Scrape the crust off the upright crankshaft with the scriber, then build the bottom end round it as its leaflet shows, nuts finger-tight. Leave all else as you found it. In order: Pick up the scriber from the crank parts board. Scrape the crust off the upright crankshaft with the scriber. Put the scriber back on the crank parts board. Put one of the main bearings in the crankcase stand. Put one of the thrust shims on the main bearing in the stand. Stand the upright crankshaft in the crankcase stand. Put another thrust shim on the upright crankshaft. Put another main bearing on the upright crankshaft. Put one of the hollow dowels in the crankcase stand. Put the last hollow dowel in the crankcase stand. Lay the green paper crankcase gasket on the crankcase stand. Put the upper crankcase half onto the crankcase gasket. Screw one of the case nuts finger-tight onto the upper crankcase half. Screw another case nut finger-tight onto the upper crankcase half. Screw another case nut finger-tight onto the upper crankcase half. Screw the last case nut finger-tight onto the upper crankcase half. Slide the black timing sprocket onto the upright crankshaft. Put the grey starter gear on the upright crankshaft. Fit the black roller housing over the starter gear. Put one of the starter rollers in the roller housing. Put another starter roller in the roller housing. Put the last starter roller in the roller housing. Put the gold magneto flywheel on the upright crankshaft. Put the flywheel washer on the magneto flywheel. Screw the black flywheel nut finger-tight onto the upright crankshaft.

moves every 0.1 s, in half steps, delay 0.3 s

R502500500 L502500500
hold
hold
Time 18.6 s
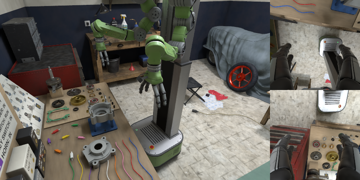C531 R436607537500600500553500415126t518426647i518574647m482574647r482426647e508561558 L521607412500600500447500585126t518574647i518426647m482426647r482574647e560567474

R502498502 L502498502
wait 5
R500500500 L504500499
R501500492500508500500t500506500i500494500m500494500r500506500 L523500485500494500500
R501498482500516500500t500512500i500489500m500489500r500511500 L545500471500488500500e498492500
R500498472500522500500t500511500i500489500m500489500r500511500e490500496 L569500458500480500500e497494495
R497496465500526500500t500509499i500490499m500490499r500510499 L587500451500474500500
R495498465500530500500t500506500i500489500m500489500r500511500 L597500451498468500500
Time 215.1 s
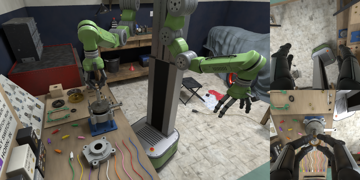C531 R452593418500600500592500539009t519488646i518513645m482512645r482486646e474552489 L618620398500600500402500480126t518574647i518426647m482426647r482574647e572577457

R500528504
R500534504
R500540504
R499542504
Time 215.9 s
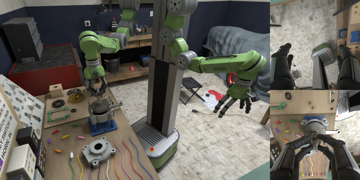C531 R451605418500600500592500539009t519488646i518513645m482512645r482486646e474557490 L618620398500600500402500480126t518574647i518426647m482426647r482574647e572577457

R499538504
R500536504
R501530503
R499522502
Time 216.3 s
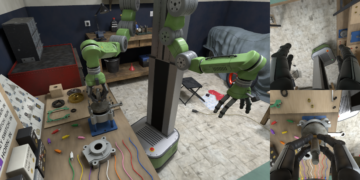C531 R451614418500600500592500539009t519488646i518513645m482512645r482486646e475561491 L618620398500600500402500480126t518574647i518426647m482426647r482574647e572577457

R499510504
hold
hold
Rr500506498
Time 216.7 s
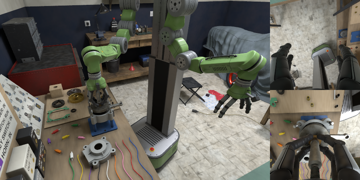C531 R452619418500600500592500539009t519488646i518513645m482512645r482487646e475564491 L618620398500600500402500480126t518574647i518426647m482426647r482574647e572577457

Rt500499499i500499499m500499499r500502499
Rt500492501i500506501m500507501r500494501
Rt500487501i500511501m500512501r500489501
Ri500512501m500513501r500489501
Ri500507501m500508501
hold
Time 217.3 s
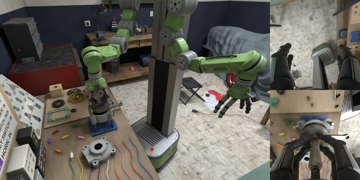C531 R451620418500600500592500539017t519483646i518516646m482515646r482484646e475564492 L618620398500600500402500480126t518574647i518426647m482426647r482574647e572577457

Rm500501500
R501496503
R501484503
R501466503
R499444502
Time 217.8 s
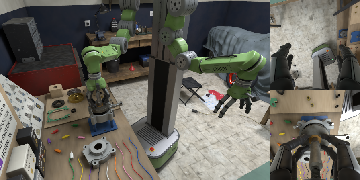C531 R451620418500600500592500539034t519475646i518525647m482525647r482475647e475564492 L618620398500600500402500480126t518574647i518426647m482426647r482574647e572577457

R499428502
R499416502
R501416503
R501426503
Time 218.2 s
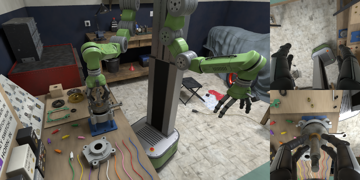C531 R452613418500600500592500539034t519475646i518525647m482525646r482475647e475562491 L618620398500600500402500480126t518574647i518426647m482426647r482574647e572577457

R501442503
R499468504
R499488504
hold
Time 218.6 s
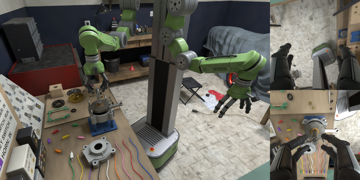C531 R452597418500600499592500539034t519475646i518525647m482525646r482475647e474555490 L618620398500600500402500480126t518574647i518426647m482426647r482574647e572577457

hold
hold
hold
hold
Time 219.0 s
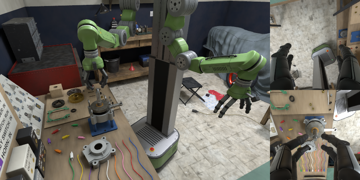C531 R451593418500600500592500539034t519475646i518525647m482525646r482475647e474552489 L618620398500600500402500480126t518574647i518426647m482426647r482574647e572577457

hold
R491500524t500494500i500506500m500506500r500494500
R478502547t500488500i500511500m500511500r500489500
R465514570500502500500t500486500i500514500m500514500r500486500
R460524585500504500500
R459534594500508500500i500506500
R460538596502510501500
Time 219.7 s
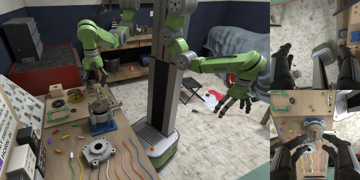C531 R450593422500600500592500539045t519469646i518530647m482530647r482470647e474553492 L618620398500600500402500480126t518574647i518426647m482426647r482574647e572577457

R462542597503510499500
R462544597503510499500r500499500
R462546597502512501500
R462546597502512501500
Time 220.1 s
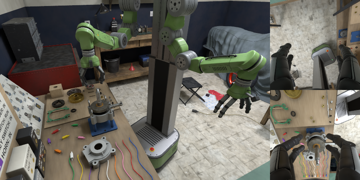C531 R441600440500600499594500535064t519460646i518540647m482540647r482460647e474561507 L618620398500600500402500480126t518574647i518426647m482426647r482574647e572577457

R463546595502512501500
R463546595502512501500
R463548595502512501500
R463548593500512500500
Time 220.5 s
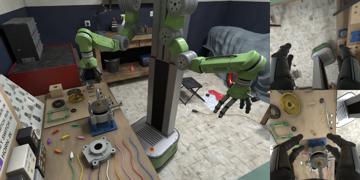C531 R433609460500600499596500527065t519460646i518540647m482540647r482460647e476568521 L618620398500600500402500480126t518574647i518426647m482426647r482574647e572577457

R465550594500512500500
R465550594502512501500
R465552594502512501500
R466552592502510501500
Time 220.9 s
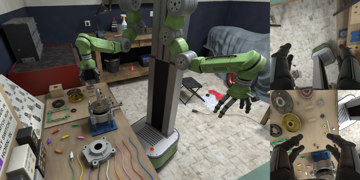C531 R425619479500600499598500519065t519460646i518540647m482540647r482460647e479574532 L618620398500600500402500480126t518574647i518426647m482426647r482574647e572577457

R466554592501510503500
R467556590501510503500
R469556583
R472552571500504500500
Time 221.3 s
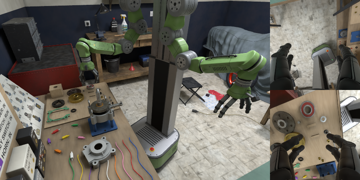C531 R418630498501600500599499511065t519460646i518540647m482540647r482460647e482579538 L618620398500600500402500480126t518574647i518426647m482426647r482574647e572577457

R479546550
R489538530
R495522513
R499508504501500503500
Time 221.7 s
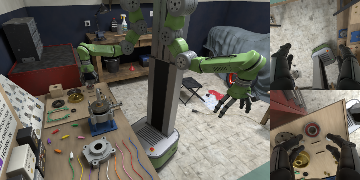C531 R412641515501600499600499506065t519460646i518540647m482540647r482460647e483582541 L618620398500600500402500480126t518574647i518426647m482426647r482574647e572577457

hold
hold
hold
hold
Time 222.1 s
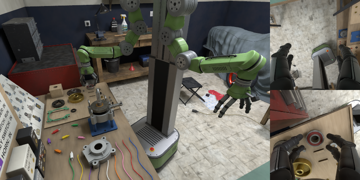C531 R410647519500600500600500505065t519460646i518540647m482540647r482460647e483583542 L618620398500600500402500480126t518574647i518426647m482426647r482574647e572577457

hold
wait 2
R500514500
R499528502
R499532502
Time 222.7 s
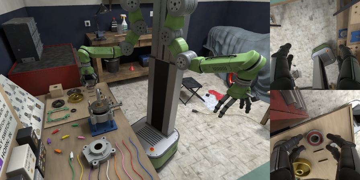C531 R410647519500600500600500505065t519460646i518540647m482540647r482460647e483583542 L618620398500600500402500480126t518574647i518426647m482426647r482574647e572577457

R499524502
hold
R501504503
hold
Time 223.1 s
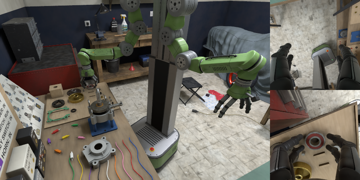C531 R410652519500600500600500505065t519460646i518540647m482540647r482460647e483584542 L618620398500600500402500480126t518574647i518426647m482426647r482574647e572577457

hold
Rt500503500i500497500m500497500r500503500
Rt500505500i500495500m500495500r500505500
Ri500495500m500495500r500505500
Rt500505500i500495500m500495500r500505500
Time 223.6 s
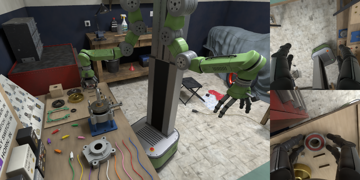C531 R410653519500600500600500505065t519460646i518540647m482540647r482460647e483584542 L618620398500600500402500480126t518574647i518426647m482426647r482574647e572577457

Rt500505500i500495500m500495500r500505500
Rt500505500i500495500m500495500r500505500
Rt499500500i500494500m500495500r500505500
Rt500501500i500498500m500499500r500501500
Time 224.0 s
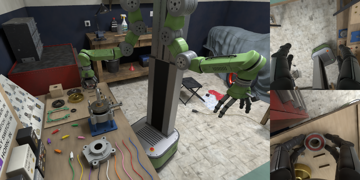C531 R410653519500600500600500505054t519465646i518535647m482535647r482465647e483584542 L618620398500600500402500480126t518574647i518426647m482426647r482574647e572577457

Rt500508499i500489498m500490498r500511498
Rt500515496i500480494m500481495r500520494
Rt500519494i500473491m500474492r500527491
Rt500518495r500526492
Rr500525493
hold
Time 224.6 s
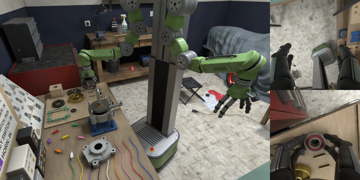C531 R410653519500600500600500505046t519469646i518531647m482530646r482469646e483584542 L618620398500600500402500480126t518574647i518426647m482426647r482574647e572577457

R500496500
R500488500
R499478502
R499466502
R499460502
R500472500
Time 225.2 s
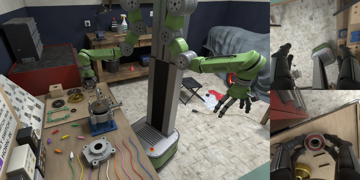C531 R410652519500600500600500505046t519470646i518531647m482530646r482469646e483584542 L618620398500600500402500480126t518574647i518426647m482426647r482574647e572577457

hold
R502498501
hold
R501496498
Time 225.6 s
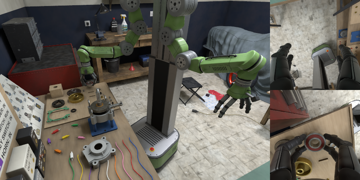C531 R410646519500600500600500505046t519470646i518531647m482530646r482469646e483583542 L618620398500600500402500480126t518574647i518426647m482426647r482574647e572577457

R507488481
R514476456
R522462434
R529452421
R532444414
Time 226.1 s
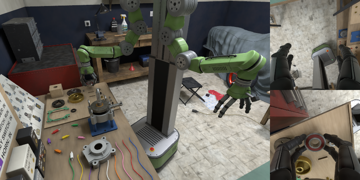C531 R411645516500600500600500505046t519470646i518531647m482530646r482469646e483583542 L618620398500600500402500480126t518574647i518426647m482426647r482574647e572577457

R535442411
R536440409
R537440411
R536438413
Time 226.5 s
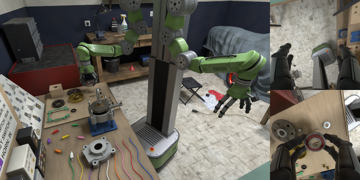C531 R416635499499600500600501505046t519470646i518531647m482530646r482469646e483581539 L618620398500600500402500480126t518574647i518426647m482426647r482574647e572577457

R538440414
R539438412
R538440414
R538438414
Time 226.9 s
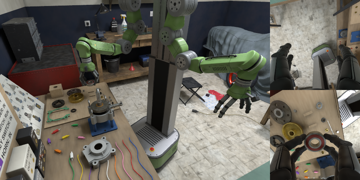C531 R424623480499600500600501505046t519470646i518531647m482530646r482469646e479577533 L618620398500600500402500480126t518574647i518426647m482426647r482574647e572577457

R541438413
R541438413
R540440415
R540442415
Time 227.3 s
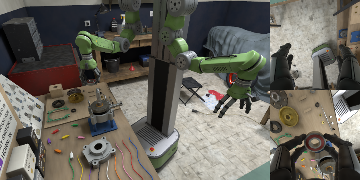C531 R432610461500600500600500505046t519470646i518531647m482530646r482469646e476571523 L618620398500600500402500480126t518574647i518426647m482426647r482574647e572577457

R541442413
R542444411
R542448411
R540460415
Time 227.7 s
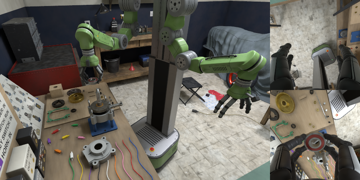C531 R441599443500600500600500505046t519470646i518531647m482530646r482469646e474563509 L618620398500600500402500480126t518574647i518426647m482426647r482574647e572577457

R536474421
R522500446
R509520476
R501522496
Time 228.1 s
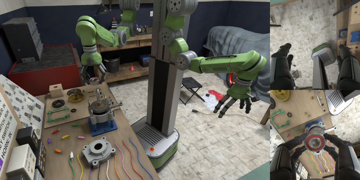C531 R449590424500600501600500505046t519470646i518531647m482530646r482469646e474553494 L618620398500600500402500480126t518574647i518426647m482426647r482574647e572577457

Re503466510
hold
hold
hold
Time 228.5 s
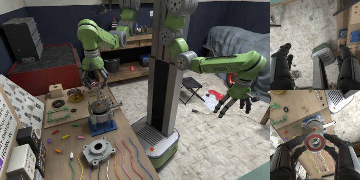C531 R452593418500600500600500505046t519470646i518531647m482530646r482469646e474554488 L618620398500600500402500480126t518574647i518426647m482426647r482574647e572577457

hold
R501506503
R500518504
R500528504
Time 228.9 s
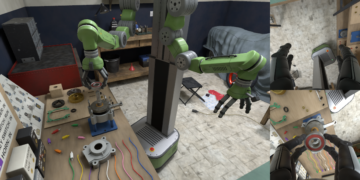C531 R452593418500600500600500505046t519470646i518531647m482530646r482469646e474554488 L618620398500600500402500480126t518574647i518426647m482426647r482574647e572577457

R500534504
R501538503
R500542504
R500540504i501474492m501476493r501525493
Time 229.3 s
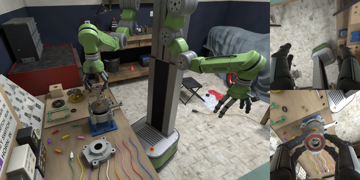C531 R452597418500600500600500505046t519470646i518531647m482530646r482469646e474557488 L618620398500600500402500480126t518574647i518426647m482426647r482574647e572577457

R500540504i501474492m501476493r501525493
R501540503i501474492m501476493r501525493
R500542504i501474492m501476493r501525493
R499538504i501474492m501476493r501525493
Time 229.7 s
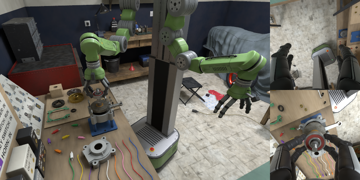C531 R452606418500600500600500505046t519470646i518531647m482530646r482469646e475561490 L618620398500600500402500480126t518574647i518426647m482426647r482574647e572577457

R499534504i501474492m501476493r501525493
R501526503i501474492m501476493r501525493
R501520503i501474492m501476493r501525493
Ri502474492m502476493r502525493
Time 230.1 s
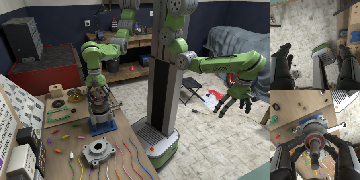C531 R452615418500600500600500505046t520470646i518531647m482530646r482469646e475565491 L618620398500600500402500480126t518574647i518426647m482426647r482574647e572577457

Ri502474492m502476493r502525493
R500498504i502474492m502476493r502525493
Ri502474492m502476493r502525493
Ri502474492m502476493r502525493
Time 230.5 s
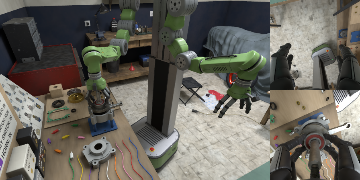C531 R452619418500600500600500505046t520470646i518531647m482530646r482469646e475566491 L618620398500600500402500480126t518574647i518426647m482426647r482574647e572577457

Ri502474492m502476493r502525493
Rt498517496i502474492m502476493r502525493
R500494504i502474492m502476493r502525493
Rt499517495i502474492m502476492r502525492
Ri502475492m502476492r502525492
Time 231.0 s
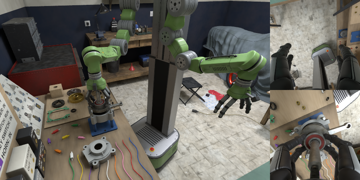C531 R452619418500600500600500505046t520470646i518531647m482530646r482469646e475567491 L618620398500600500402500480126t518574647i518426647m482426647r482574647e572577457

Ri502475492m502476492r502525492
Ri502475492m502476492r502525492
R501498503t499509498i501487497m501488497r501513497
Rt499500500i500499500m500500501r500501500
Rt500499500i500501500m500501500r500499500
Rt500499500i500501500m500501500r500499500
Rt500499500i500502500m500501500r500499500
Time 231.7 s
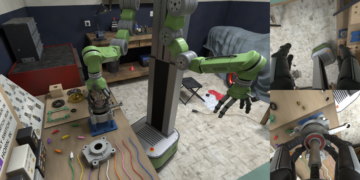C531 R452619418500600500600500505046t519469646i518531647m482530646r482469646e475567491 L618620398500600500402500480126t518574647i518426647m482426647r482574647e572577457

Rt500498500i500502500m500502500r500498500
Rt500492500i500508500m500509500r500492500
Rt500492500i500507500m500508500
R499500504t500495500m500505500r500495500
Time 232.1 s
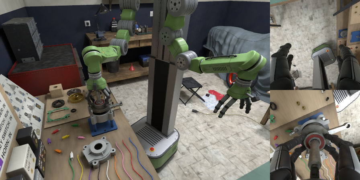C531 R452619418500600500600500505052t519466647i518534647m482533647r482466647e475567491 L618620398500600500402500480126t518574647i518426647m482426647r482574647e572577457

hold
R499490504
R501474503
R501454503
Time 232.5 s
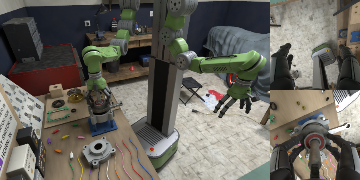C531 R452619418500600500600500505066t519459647i518540647m482540647r482460647e475567491 L618620398500600500402500480126t518574647i518426647m482426647r482574647e572577457

R501436503
R501424503
R500418504
R499424504
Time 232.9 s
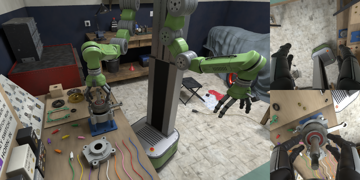C531 R452613418500600499600500505066t519459647i518541647m482540647r482460647e475565491 L618620398500600500402500480126t518574647i518426647m482426647r482574647e572577457

R499434502
R499454502
hold
hold
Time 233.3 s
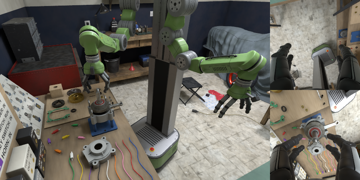C531 R452597418500600499600500505066t519459647i518541647m482540647r482460647e474559489 L618620398500600500402500480126t518574647i518426647m482426647r482574647e572577457

hold
R501498503
R502496505500496500500t499503500i500497500m500497500r500503500
R511482517500484500500t499509500i500492500m500492500r500508500
R518472532500470500500t500512500i500488500m500488500r500512500
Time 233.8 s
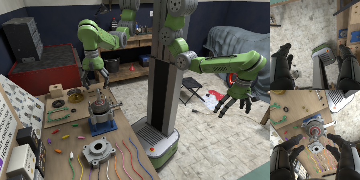C531 R452593418500600500600500505066t519459647i518541647m482540647r482460647e474555488 L618620398500600500402500480126t518574647i518426647m482426647r482574647e572577457

R522488561500454500500t500512500i500488500m500488500r500512500
R524516586500440500500t500512500i500488500m500488500r500512500 L500498504
R521544593503432499500t500502499i500497499m500497499r500503499
R516562585503428499500t500505499i500492498m500492498r500508498
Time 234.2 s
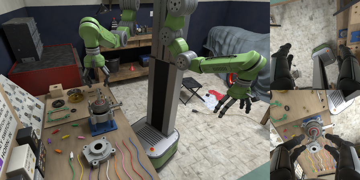C531 R454590421500600499599500516051t518467647i518534647m482533647r482466647e475554491 L618620398500600500402500480126t518574647i518426647m482426647r482574647e572577457

R511578574502428501500t500505500i500495500m500495500r500505500
R510586566502428501500t500504501i500496501m500496501r500504501
R510594555503430499500t500500501i500499500m500499500r500501500
R508600548501432498500t500505499i500493498m500493498r500507498
